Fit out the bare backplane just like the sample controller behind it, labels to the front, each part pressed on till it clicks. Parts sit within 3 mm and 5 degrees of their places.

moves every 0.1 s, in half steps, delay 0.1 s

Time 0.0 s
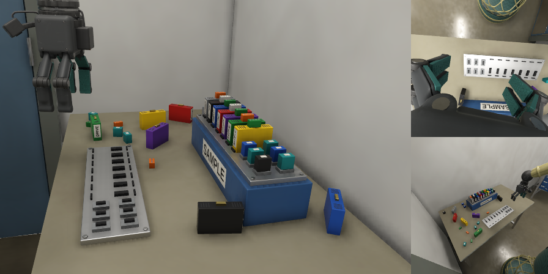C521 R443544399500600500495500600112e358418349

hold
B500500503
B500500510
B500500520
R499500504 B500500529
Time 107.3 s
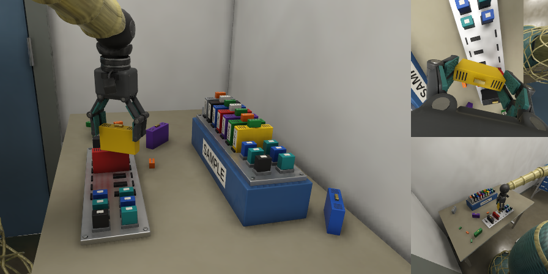C521 R456573436500600501402500519089e434478323

R497540438498454500500
R496542452498462500500
R498540471498470500500
R499536487500478500500
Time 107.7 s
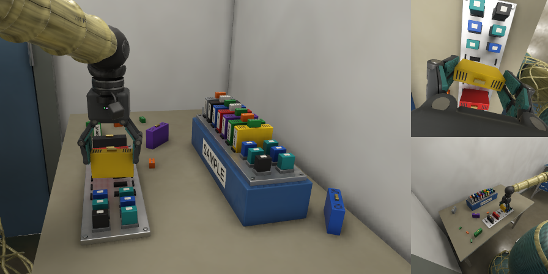C521 R455581421500600500401500484089e428490309

R498528498
R500518500
hold
hold
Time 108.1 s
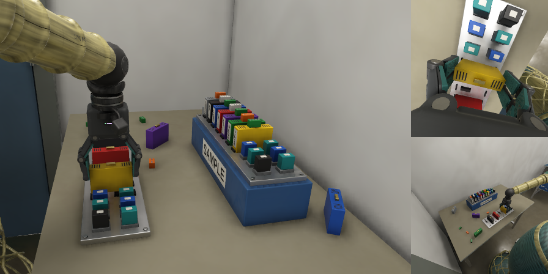C521 R455588419500600500403500474089e429492308

R500498502
hold
R500500502
R500500502500498500500
R500502502
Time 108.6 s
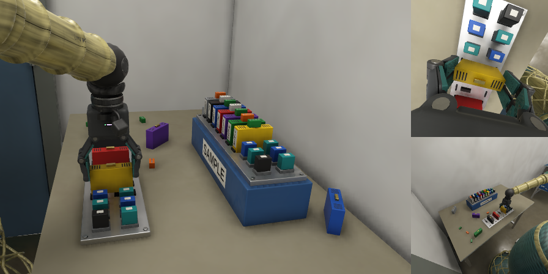C521 R455588419500600500403500474089e429492308

R502504502
R502508502
R500512502
R498512502e505510503
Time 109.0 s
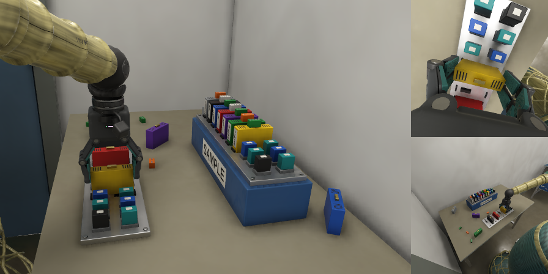C521 R456590420500600500404500473089e430493309

R498512502e506510501
R500512502e505506503
R500514502e505504503
R500514502e503504503
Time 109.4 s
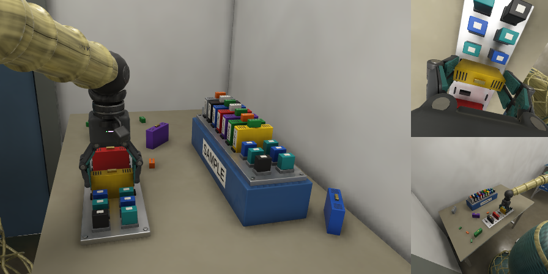C521 R456592420500600500404499473089e431494309

Re502506500
R498516502
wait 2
R498508502
R498502502500500498514
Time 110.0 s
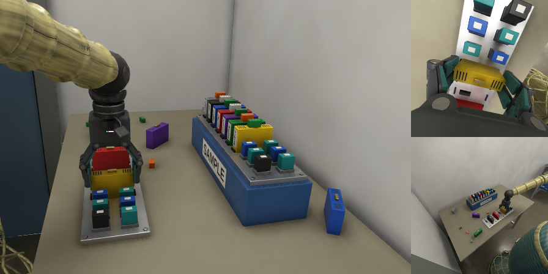C521 R456592420500600500404500473090e431494310

R498502502500500498510
R500500502
R500498500500500500500
R500496500
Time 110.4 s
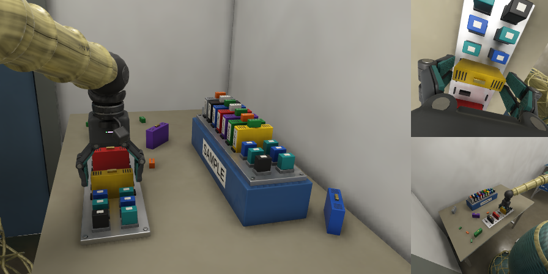C521 R455592420500600500404500473101e431494310

R500482500
R500464502500498500500
R494450509500492500500e489486495
R489448520500484500500e497482505
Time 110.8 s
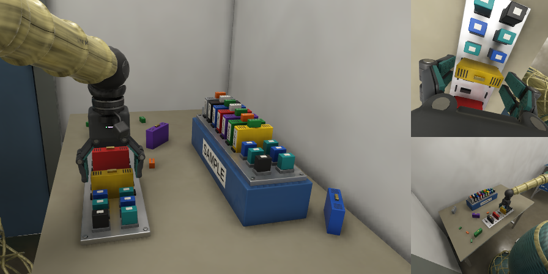C521 R455588420500600500404500473100e429492309

R481456549500470500500e519468537
R470468579500458500506e541456566
R464484597500452500500e556462590
R463494602500452500500e560466599
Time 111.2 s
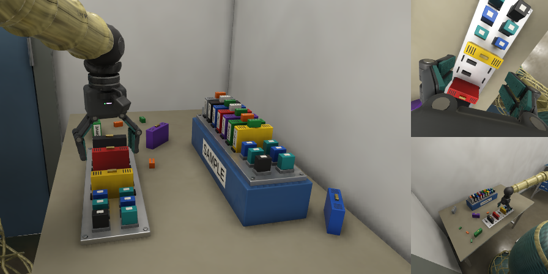C521 R451579430500600500412500453100e433485317

R461500602500452500500e561472605
R458504606502452502500e556474609
R458504607502452502500e553482614
R460504610502452500500e550490615
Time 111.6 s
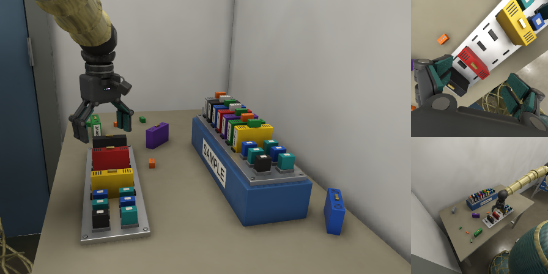C521 R443578452500600499434499425106e446478340

R460506608502452500500e546494619
R460506608502454500500e539498619
R460508608502454500500e534504618
R460508606502454500500e530510615
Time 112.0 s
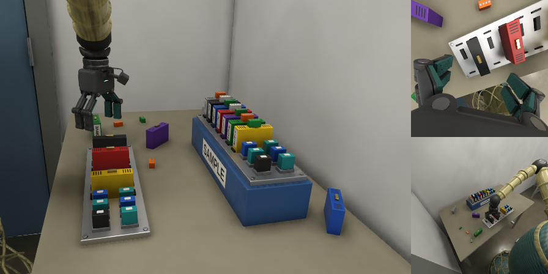C521 R434579475500600499465499406106e455476367

R461508604502452500500e524514614
R461508604502452500500e518516613
R460510600502454500500e515520610
R463512592502456500500e511522599
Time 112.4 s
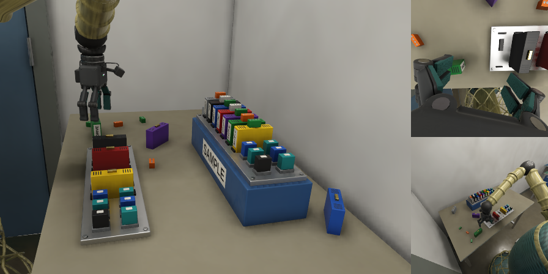C521 R425581498500600499501499400106e460478393

R472514574502460500500e507522579
R478514553502468500500e504522556
R489510530502478500500
R497510516502484500500
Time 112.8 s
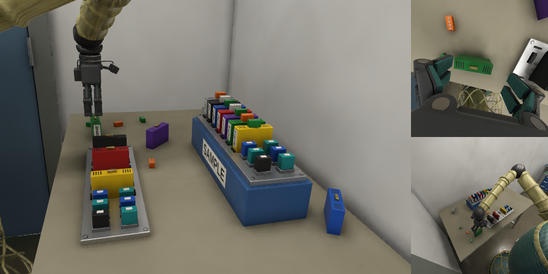C521 R418583514500600499530499405106e461482411

hold
R500502502
hold
hold
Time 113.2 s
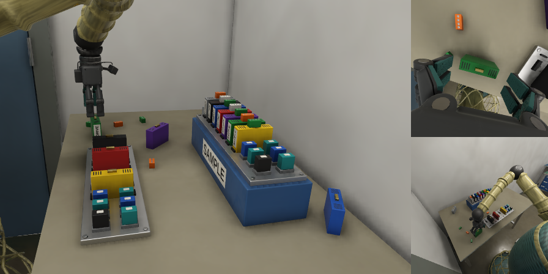C521 R417585516500600500537500407106e462484413

R500516500
R502532500
R502540500e508522510
R502538500e508522510
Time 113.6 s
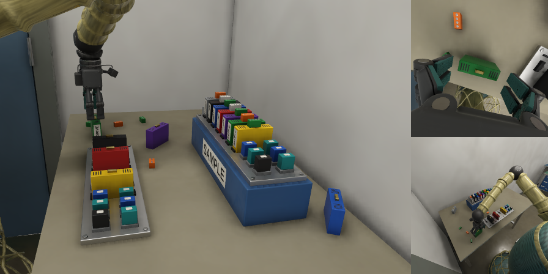C521 R417588516500600500536500407106e462485414

R500528500e506516510
R500516500e503510505
R500506500
R500502500
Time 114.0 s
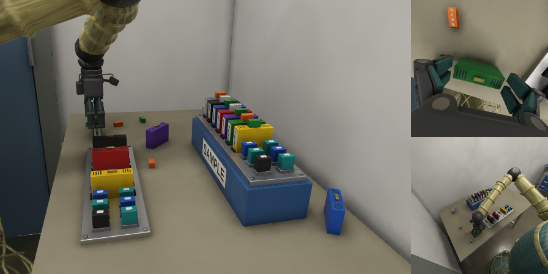C521 R418594516500600500536500407106e464489416

R500500502500500500460
R500500502500500500460
R500500500500500500460
R500500500500500500460
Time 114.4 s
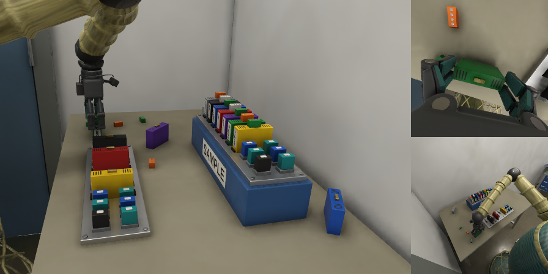C521 R418595516500600500536500407089e464489416

R500496500500500500490
R500486500500500500490
R500474500500500500490
R500466500
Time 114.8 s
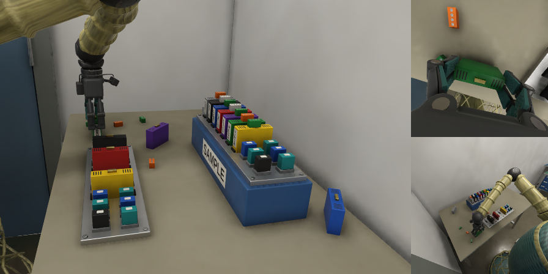C521 R418594516500600500536500407089e463488416

R500464500e496486489
R500478500
hold
R500498502
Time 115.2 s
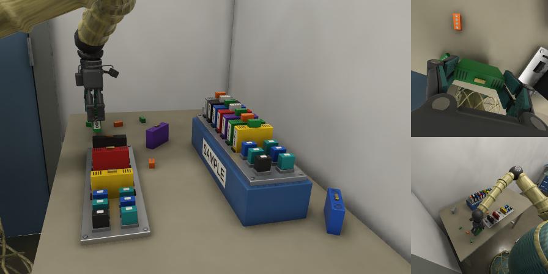C521 R418587516500600500536500407089e463485414

R500498502
hold
hold
R501486494500506500500
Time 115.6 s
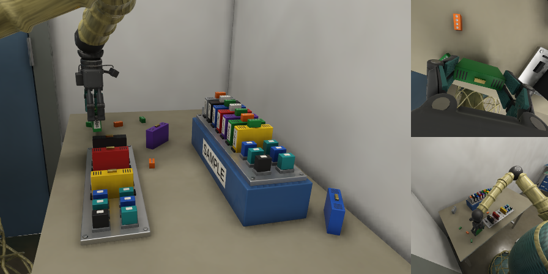C521 R418587516500600500536500407089e462485414

R503472486500514500500
R512460466500524500500e492472453
R522456445500536500500e491470428
R529456424500544500500e488466407
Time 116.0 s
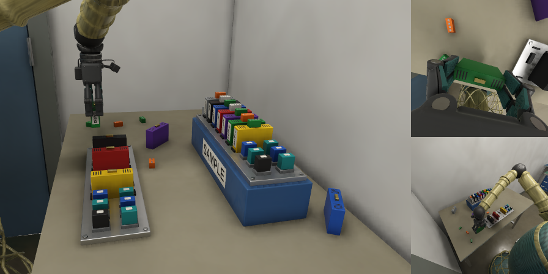C521 R420581511500600500523500403089e461481408

R534462411498548500500e484468396
R536468403498550500500e479474389
R538476400498552500500e474478384
R541482398498552500500e470482385
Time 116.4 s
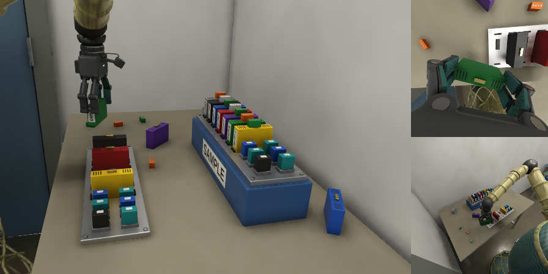C521 R428573492500600501486501401089e458475386

R542484401498550502500e468488386
R542488401498550502500e466496386
R541494398498552500500e463502389
R539498398498552500500e458506391
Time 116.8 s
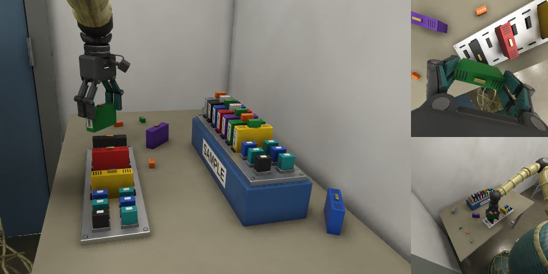C521 R437570470500600500450500414089e451473360

R538500400498550500500e455510396
R538506402498550500500e454516400
R539514404498550500500e457524409
R536526412498548500500e461528418
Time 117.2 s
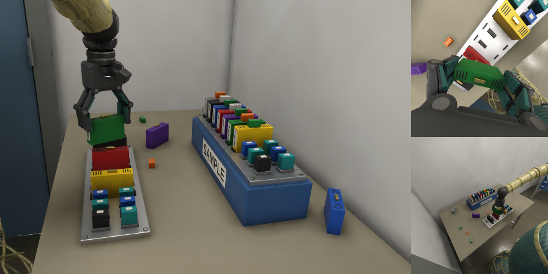C521 R446571448500600501421500439089e442476336

R529536422498544500500e468530433
R523542440498538500500e480528453
R517544459498530500500e490524469
R509546477498520500500e503520488
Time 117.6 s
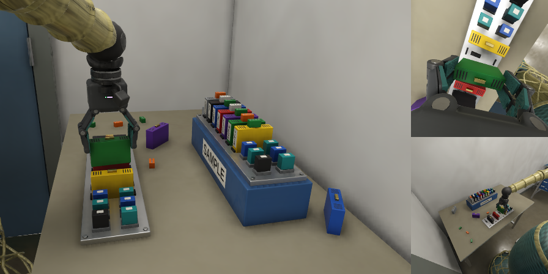C521 R452579433499600501406500466089e435483321

R505544489498510500500e508516500
R501532496e508512502
R500520498
hold
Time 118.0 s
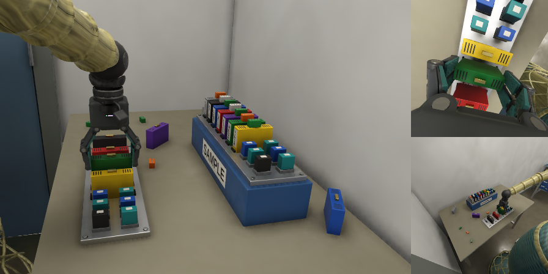C521 R453588431499600500404499473089e436487320

R500500502
hold
hold
hold
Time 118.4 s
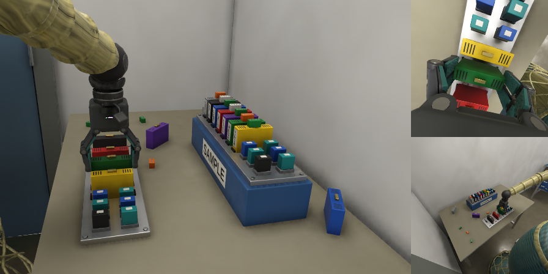C521 R453588431500600500404500473089e437487320

hold
R500498502
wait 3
R498502502
R498506502
R500510500
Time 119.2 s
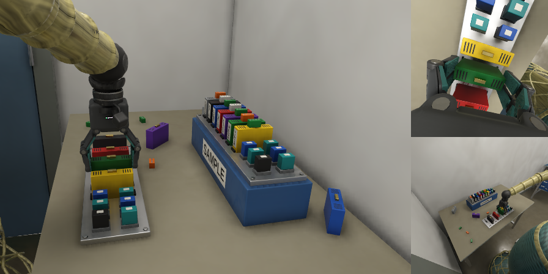C521 R452589431500600500404500473089e437487320

R500512500
R498512500
R498512500
R498514500
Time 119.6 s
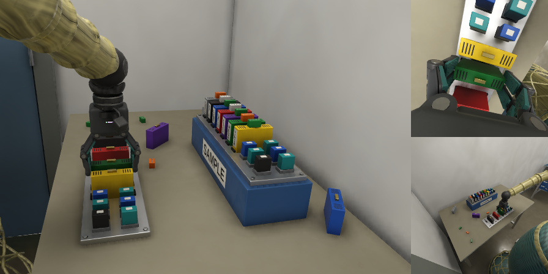C521 R452591431500600500404500473089e438487321

R500514500
R498514502
hold
hold
R498506502
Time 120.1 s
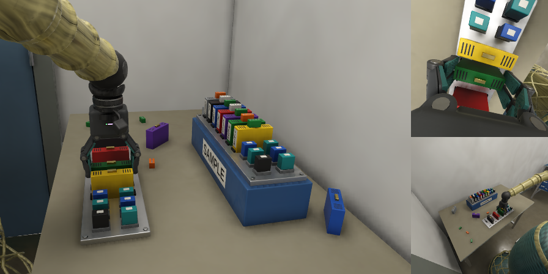C521 R453592431500600500404500473089e438488321

R498502502500500500514
R498500502500500500510
hold
hold
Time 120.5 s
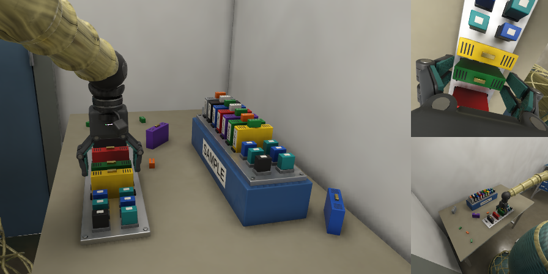C521 R452592431500600500404500473101e438488321

R500496498
R500484498e495500493
R500470500500502500500e492494492
R501458506500510500500e488482497
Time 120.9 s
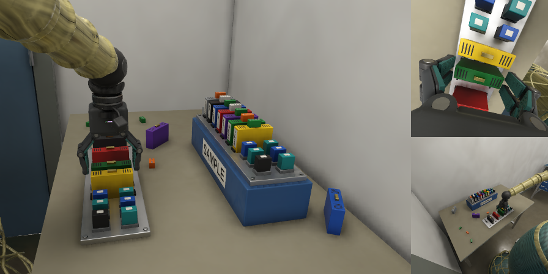C521 R452590430500600500404500473100e437488320

R501450515500520500500e490474506
R505452532500536500500e502466527
R510466549500550500500e516458551
R515482563498556500500e528458570
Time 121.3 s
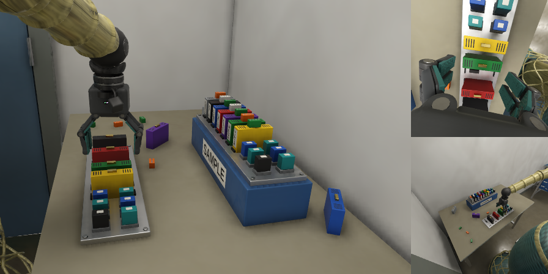C521 R453580435500600500400500494100e436482322

R518492569500560500506e532462579
R517498571500560500500e531466581
R519500572500560500500e531470585
R519502574500560500500e527472584
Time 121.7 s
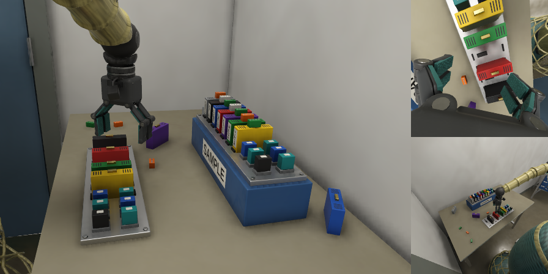C521 R457578450500600499407500538106e442474338

R518502576502560500500e523472583
R518504576502560498500e520474586
R520504578502560498500e518476588
R518506578500560500500e515480589
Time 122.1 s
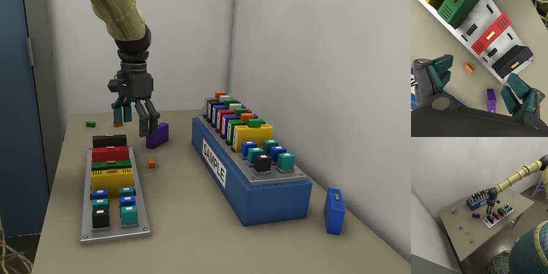C521 R461579466500600500434500575106e447467358

R518506576500560500500e511480588
R517506573502560498500e508482586
R516504575502560498500e504482585
R518506576500560500500e502486586
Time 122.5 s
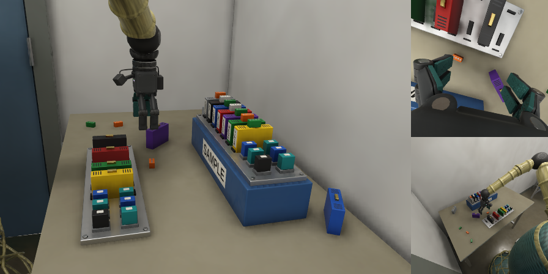C521 R465580483500600500475500597106e450463378

R519506574500560500500e498488585
R518508567500558498500e495488579
R514510558502554498500e495490571
R511512545502546498500e493494558
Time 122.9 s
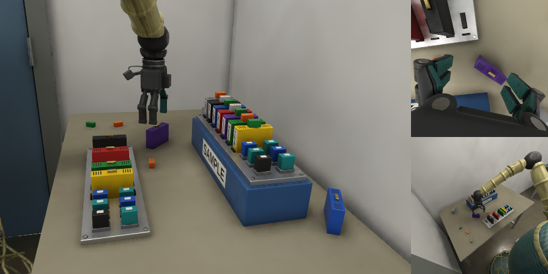C521 R468582499500600499520501598106e449460397

R507512532500538498500e494496544
R504510519500526500500e496498528
R502506509502516500500e497496516
R502504502e497498503
